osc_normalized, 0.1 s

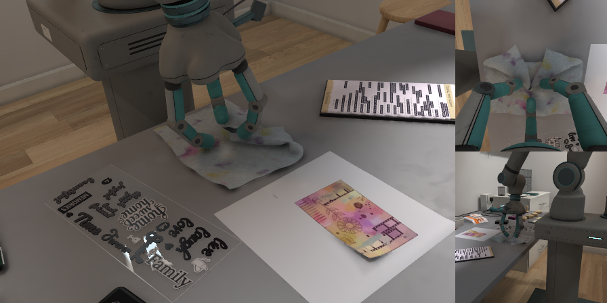R -12 -289 27, 17 0 -98, -48 -87 -8, 42, tips 0 -31 179, 27 15 179, -27 15 179. Camera -327 -810 404, 43 70 -57, 82 -57 -9

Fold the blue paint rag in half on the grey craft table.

[0.007, 0.003, -0.008, 0.001, 0.078, 0.000, 0.62, 0.000, 0.032, 0.000, -0.032, -0.020, 0.000, 0.026, -0.014, 0.000]
